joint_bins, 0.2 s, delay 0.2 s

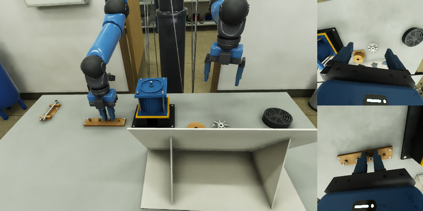R joints 6 13 64 0 -77 -5, 496 -262 29, 0 0 -100, 3 100 0, 22. L joints -7 5 101 0 -105 -13, 460 171 169, 0 0 -100, 34 94 0, 94. Torso joints 840. Camera 1042 -4 525, -78 -7 -63, -5 100 -6

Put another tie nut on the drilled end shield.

128 128 128 128 128 128 48 128 128 128 128 128 128 255 128
